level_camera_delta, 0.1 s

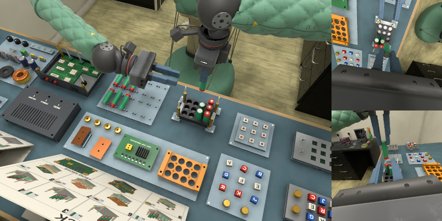R 18 544 438, 96 12 -27, -25 -12 -96, 23. L 101 510 420, 0 100 0, 37 1 93, 17. Base. Camera 698, -1 86 52, 100 1 0

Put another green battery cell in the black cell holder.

R480503506495490512500 L509505502500500500483 B500500500
